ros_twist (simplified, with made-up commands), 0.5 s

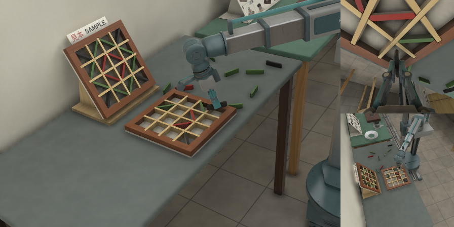R 501 -416 61, -21 21 -96, -71 -70 1, 7. Camera 1592 309 910, -63 -54 -56, -61 79 -9

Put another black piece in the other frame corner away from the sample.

twist: {linear: {x: 0.000, y: 0.000, z: -0.018}, angular: {x: 0.00, y: 0.00, z: 0.00}}
gripper: {position: 0.000}
